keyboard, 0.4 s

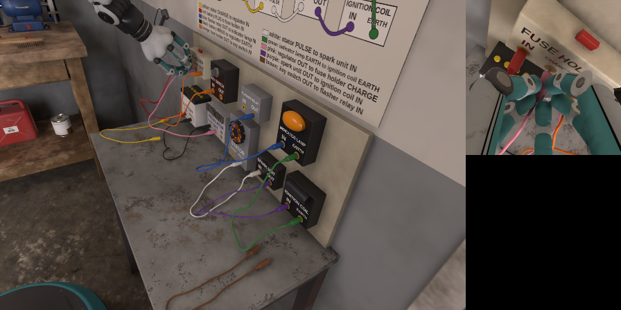R -134 320 888, 62 70 35, 28 22 -93, 17, tips 0 -17 146, 15 -5 146, 9 13 146, -10 13 146, -15 -6 147. Base. Camera 553, 3 59 80, 100 -5 0

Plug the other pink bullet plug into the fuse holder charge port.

> f2 s1 i1 l1 z2
